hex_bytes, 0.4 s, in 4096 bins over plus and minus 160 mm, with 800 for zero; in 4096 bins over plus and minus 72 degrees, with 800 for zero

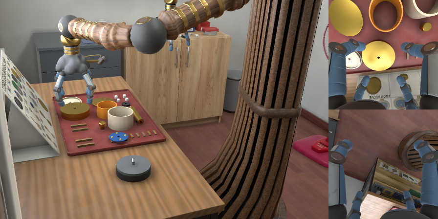R 47 522 2018, 0 100 0, 9 0 -100, 195, tips 0 -110 179, 109 0 179, 0 109 179, -109 0 179. L -335 588 1365, 1 100 0, 85 -1 -52, 127, tips 0 73 179, 74 0 179, 0 -74 179, -73 0 179. Base. Camera 681, 2 42 91, 100 -4 0

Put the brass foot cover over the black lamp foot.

8018027FE80080080000080080080080080080080080080080080080084475A9198047FD7F958E800800800800800800800800800800800800800800800
